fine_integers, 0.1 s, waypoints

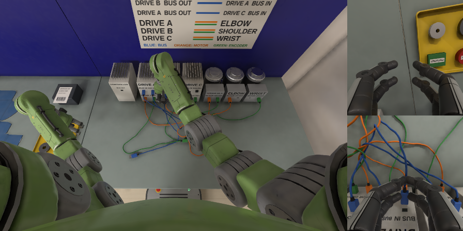R 557 48 973, 3 0 -100, -3 100 0, 0, tips 19 -2 146, 18 7 147, -18 11 146, -18 -15 146. L 394 501 943, 2 -1 -100, 18 98 -1, 28, tips 19 22 146, 18 -22 146, -18 -23 147, -18 22 146. Base. Head 0 62. Camera 98 2 1650, 47 0 -88, 0 -100 0
55714,4841,97255,-445,31126,-35,0,1872,-235,14607,1842,675,14729,-1842,1139,14574,-1842,-1460,14608,39428,50143,94279,2767,31053,-124,2762,1887,2168,14635,1842,-2194,14647,-1842,-2272,14690,-1842,2232,14647,0,0,0,21,10801

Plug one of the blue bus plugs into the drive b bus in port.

56861,4939,97161,-449,31127,-34,0,1867,2793,12396,1842,-3755,10996,-1842,-3151,11438,-1842,2918,11483,39465,50078,94253,2760,31045,-67,2768,1891,2172,14634,1842,-2165,14704,-1842,-2271,14711,-1842,2295,14602,-19,-32,-2,25,10794
